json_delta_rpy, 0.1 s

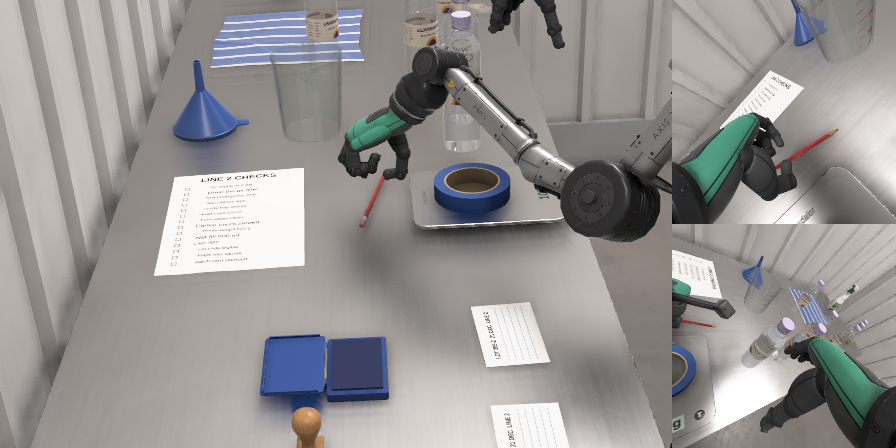R 450 88 208, 0 0 -100, 100 0 0, 96, tips 15 -12 123, 21 106 124, 4 106 125, -13 107 122, -28 104 102. L 531 346 33, 0 0 -100, -85 -52 0, 11, tips 17 -28 106, 18 -65 108, 6 -43 74, -10 -40 66, -22 -39 59. Camera -527 1399 827, 64 -58 -50, -70 -71 -7

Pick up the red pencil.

{"left": {"position": {"x": 1.1, "y": 1.2, "z": -5.2}}}
